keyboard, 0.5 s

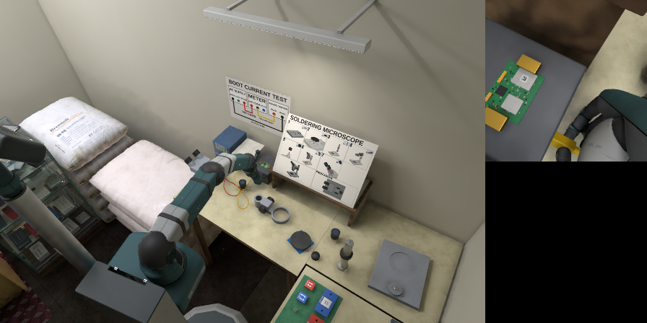R -63 1306 1127, -30 72 63, 56 67 -49, 0, tips 17 35 105, 19 55 108, 7 45 63. Base. Camera 2156, -7 72 69, 100 9 0

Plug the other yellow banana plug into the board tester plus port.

> z4 thumb -3 -24 12 index -5 22 13
